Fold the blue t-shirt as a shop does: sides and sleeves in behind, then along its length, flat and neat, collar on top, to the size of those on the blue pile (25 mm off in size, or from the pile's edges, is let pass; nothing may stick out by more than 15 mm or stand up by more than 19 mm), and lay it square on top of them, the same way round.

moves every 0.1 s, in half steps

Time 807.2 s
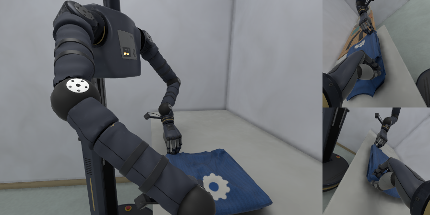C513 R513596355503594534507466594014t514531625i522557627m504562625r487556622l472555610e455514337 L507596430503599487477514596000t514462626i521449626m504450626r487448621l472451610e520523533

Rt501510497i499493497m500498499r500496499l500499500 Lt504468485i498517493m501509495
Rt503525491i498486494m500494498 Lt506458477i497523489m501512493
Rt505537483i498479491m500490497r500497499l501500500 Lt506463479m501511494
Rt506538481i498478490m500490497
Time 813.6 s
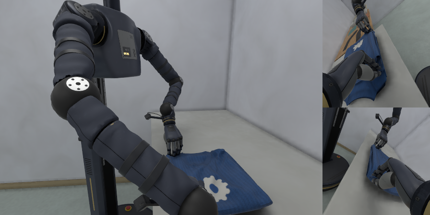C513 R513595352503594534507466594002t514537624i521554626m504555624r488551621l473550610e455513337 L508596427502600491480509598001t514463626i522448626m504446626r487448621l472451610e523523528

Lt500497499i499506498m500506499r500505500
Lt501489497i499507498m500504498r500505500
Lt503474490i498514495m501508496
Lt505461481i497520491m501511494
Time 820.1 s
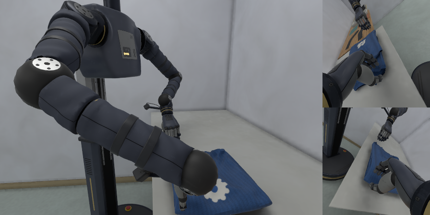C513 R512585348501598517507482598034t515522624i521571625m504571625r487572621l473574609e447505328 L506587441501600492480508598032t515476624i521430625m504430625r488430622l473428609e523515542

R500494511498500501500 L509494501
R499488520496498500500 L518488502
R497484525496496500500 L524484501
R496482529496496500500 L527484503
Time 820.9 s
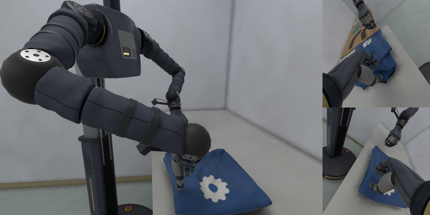C513 R511579361500599510501490599034t515522624i521571625m504571625r487572621l473574609e444501325 L517581441501600492480508598032t515476624i521430625m504430625r488430622l473428609e528508543

R496496546494494500500e504496499 L543492501497506499500
R495498549496494500500 L547494499496510500500
R497498553496494500500 L549494498496510500500
R496500555494494500500 L551494498497510499500e537456486
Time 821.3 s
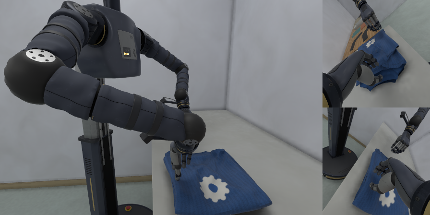C513 R510579371500600506497494600034t515522624i521571625m504571625r487572621l473574609e445501326 L527580441501599489487511599032t515476624i521430625m504430625r488430622l473428609e533502542

R494500556493494498500 L552494497498512501500e541452478
R494500556493494498500 L555494494496512501500e539450474
R494500558494492500500 L555496492496512500500
R494500558496492500500 L555496492496512500500
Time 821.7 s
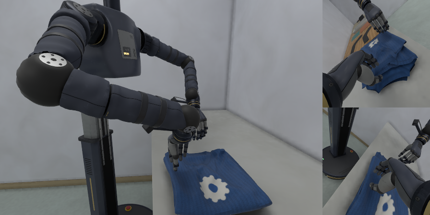C513 R509579384500600501491499600034t515522624i521571625m504571625r487572621l473574609e448503327 L539579439500599486496514599032t515476624i521430625m504430625r488430622l473428609e542491537

R494500558496494500500 L553498492496512501500
R496500555494494500500 L551498489497512499500
R497500553493494498500 L549498488497510499500
R494500552493494498500 L547498488498510501500
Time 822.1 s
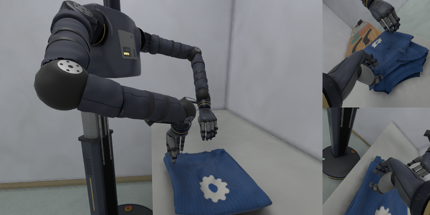C513 R508579395501600496487504599034t515522624i521571625m504571625r487572621l473574609e453506330 L550578437499599484504516599032t515476624i521430625m504430625r488430622l473428609e550479525

R495500549496494500500 L543500490498508501500
R496502546496494500500 L540500487497506499500
R498504544496496500500 L535504484
R497508542496496500500e525508516 L534504483
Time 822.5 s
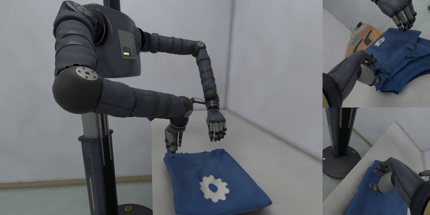C513 R508580405501600492483508598034t515522624i521571625m504571625r487572621l473574609e458508334 L558579433498598482508518598032t515476624i521430625m504430625r488430622l473428609e554472513

R497512536496496500500 L530508482e503502469
R498510533497496499500 L527508481e501510476
R496510529497496499500 L521508483e500510478
R497508525 L518506485e500510483
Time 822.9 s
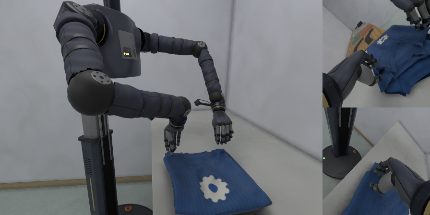C513 R507582412502599490480510597034t515522624i521571625m504571625r487572621l473574609e463511338 L564580430498598482508518598032t515476624i521430625m504430625r488430622l473428609e554474506

R499504515
R500502504 L504502499
hold
hold
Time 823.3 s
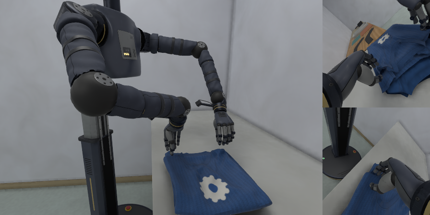C513 R507583413502599490480510597034t515522624i521571625m504571625r487572621l473574609e464511339 L565581429498598482508518598032t515476624i521430625m504430625r488430622l473428609e554474505

R499502503502498499500 L500500494504500499500
R500502506503494501500 L500502489506500500500
R499502509504494500500 L501504485508502499500e501496474
R499504509505494502500 L502508484508502499500
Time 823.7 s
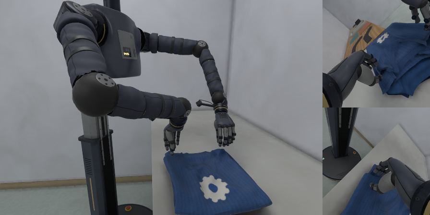C513 R507583414502600492477508597034t515522624i521571625m504571625r487572621l473574609e464512339 L565581427499599487509513599032t515476624i521430625m504430625r488430622l473428609e554474501

R499508509505492502500 L502510484508502499500
R502510510507490502500 L501514485511502500500
R499512509507490502500 L501516487513504499500e497500458
R498514507507492502500 L501518487510504498500e496510472
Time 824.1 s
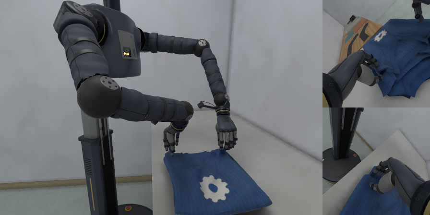C513 R507585416501600497471503596034t515522624i521571625m504571625r487572621l473574609e465513342 L565584424499600494511506599032t515476624i521430625m504430625r488430622l473428609e554473493

R500516506505492502500 L501520491e496518484
R500518506504494500500 L500524494502500499500e495526493
R500522504 L501526497
R499524503500498500500 L501526497
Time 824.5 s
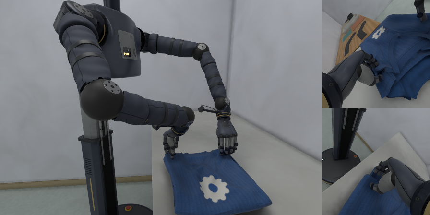C513 R507590418500600500467500594034t515522624i521571625m504571625r487572621l473574609e466515344 L566590423499600497511503599032t515476624i521430625m504430625r488430622l473428609e553478490

R498524501 L499526498
R500520500 L499522498
R500512500 L499512498e497516503
Le499506503
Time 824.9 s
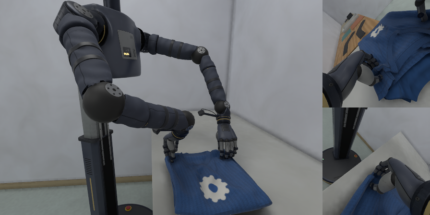C513 R507594418500600500466500594034t515522624i521571625m504571625r487572621l473574609e466517346 L565594422499600496512504599032t515476624i521430625m504430625r488430622l473428609e552483490

hold
hold
hold
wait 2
R500502500t500505500i500496500m500495500r500495500l500495500 Lt500495500i500504500m500505500r500505500l500505500
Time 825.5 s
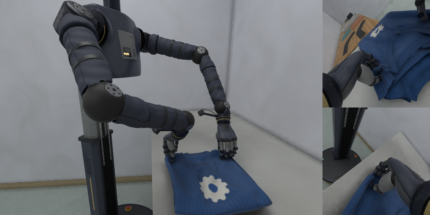C513 R507594418500600499466501594034t515522624i521571625m504571625r487572621l473574609e466517346 L565594422500600496511504599031t515476624i521430625m504430625r488430622l473428609e552483490

Le500504504
R501502502i500496500m500495500r500495500l500495500 Lt500495500i500504500m500505500r500505500l500505500
R501502502t500504500i500496500m500495500r500495500l500495500 Lt500496500i500504500m500505500r500505500l500505500
Rt500504500i500496500m500495500r500495500l500495500 L500502500t500496500i500504500m500505500r500505500l500505500
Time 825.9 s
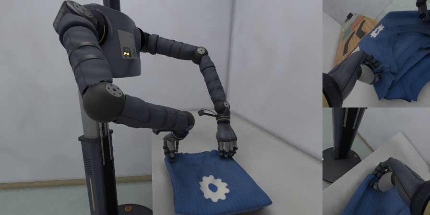C513 R507594418500600499466501594022t515527624i521565625m504564626r487565622l472567609e466517346 L565594422500600496511504599019t515470624i521435625m504437626r488437622l472435609e552483490

Rt500504500i500495500m500494500r500495500l500495500 Lt500496500i500504500m500505500r500505500l500505500
R499500498t500505500i500495500m500494500r500495500l500495500 L499500498t500496500i500504500m500505500r500505500l500505500
R501500497t500505500i500495500m500494500r500495500l500495500 Lt499496500i500504500m500506500r500506500l500505500e501506502
R501500497t500505500i500495500m500494500r500495500l500495500 Lt499496500i500504500m500506500r500506500l500505500
